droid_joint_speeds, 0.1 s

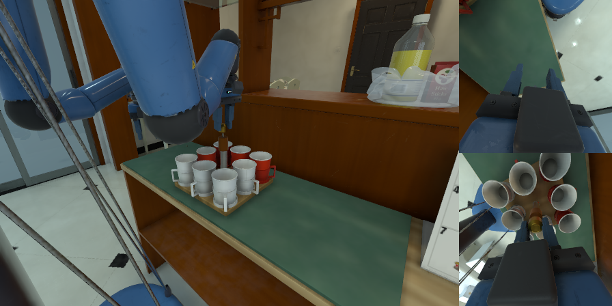R joints -28 12 107 5 -114 -47, 448 -1 226, 3 11 -99, 97 -23 0, 29. L joints 18 -11 120 0 -109 -144, 345 302 157, 1 0 -100, -81 58 -1, 50. Torso joints 711. Base. Camera -3 -444 393, 68 63 -38, 67 -74 -2

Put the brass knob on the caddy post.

[0.01, -0.02, -0.05, 0.00, 0.07, -0.02, 0.80, 0.00, 0.00, 0.00, 0.00, 0.00, 0.00, 0.47, 0.000, 0.000, 0.000, 0.00]
